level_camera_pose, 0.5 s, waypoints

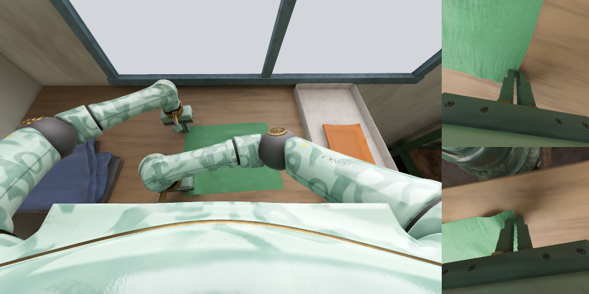R -128 591 120, 12 99 0, -99 12 -7, 8. L -149 591 370, 12 99 1, -99 12 -7, 7. Base. Head 0 64. Camera 1385, 0 90 44, 100 0 0
R468648280512599500401512493008 L463648343512599501401512493007 B500500500 E500500

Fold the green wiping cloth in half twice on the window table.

R470648280513599500401513493006 L464648343515599501401515493007 B500500501
